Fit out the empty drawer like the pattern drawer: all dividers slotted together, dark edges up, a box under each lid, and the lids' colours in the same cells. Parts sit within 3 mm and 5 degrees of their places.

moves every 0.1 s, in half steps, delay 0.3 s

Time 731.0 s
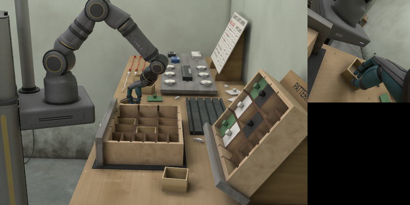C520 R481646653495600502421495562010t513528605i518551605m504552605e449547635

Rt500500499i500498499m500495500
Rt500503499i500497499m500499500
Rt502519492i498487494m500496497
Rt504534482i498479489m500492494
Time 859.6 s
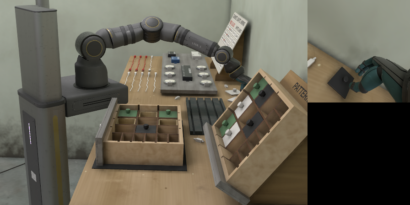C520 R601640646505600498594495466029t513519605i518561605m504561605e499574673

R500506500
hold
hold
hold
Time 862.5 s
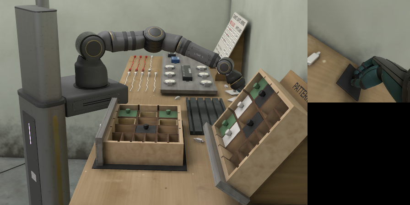C520 R602651647505600498593495464011t513528605i518552605m504552606e501582671

Rt502522490i499485494m501491496
Rt502518493i499488495m501493497
hold
R500496500
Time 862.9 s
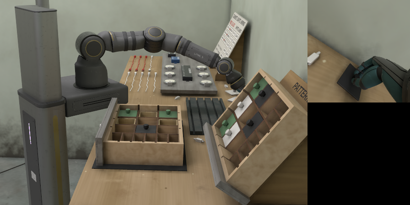C520 R602651647505600498593495464008t513530604i518551605m503551605e501582671

R500490500i498488496
R500482500
R500474500
R500474500
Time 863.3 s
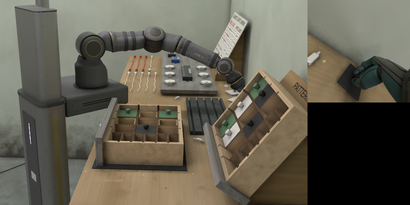C520 R602651647505600498593495464009t513530604i519551605m503551605e501582671

R500480500
hold
hold
hold
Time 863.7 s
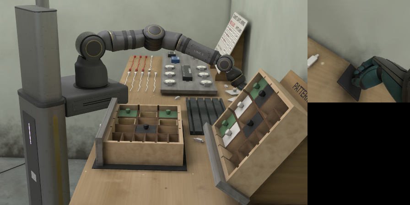C520 R602647647505600498593495464009t513530604i518552605m503551605e501580672

R500486500500498500500
R500470500500496500500
R500448500500492500500e495470505
R500432500500490500500
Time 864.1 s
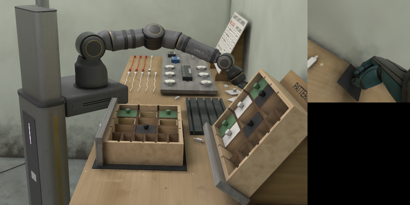C520 R602646647505600498593495464009t513530604i518552605m503551605e501579672

R496418499500486500500
R491414494500482500500t501518493
R476428484500476500500
R459454475500470500500
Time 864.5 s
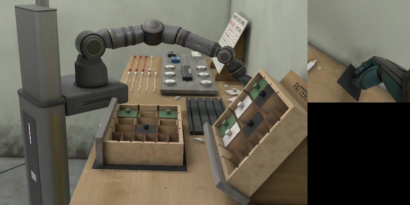C520 R602637647505600498595495469009t513530604i518552605m503551605e500575672

R447478467500466500500
R441492466502464500500t501519493i499486495
R439496464502464502500t501521491i499485494m501491497
R439498464500464502500t502524489i499484493m501491496
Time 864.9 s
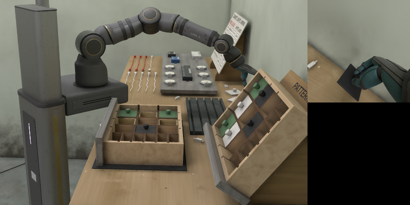C520 R597627644505600499598495483009t512530604i518551605m503551605e497563671

R439498464500464502500t503525489i499483493m501490496e474458449
R441500464500464500500
R441500464502464500500
R441498464502464500500
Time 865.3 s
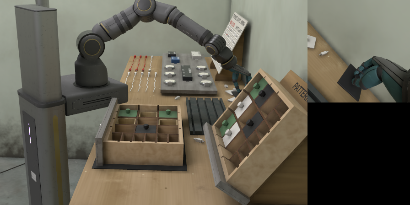C520 R587626638505600501600495504008t512530604i517551605m502551605e493550663

R439498462500466502500
R441498462500466502500
R439498464500466502500
R439500464502464500500
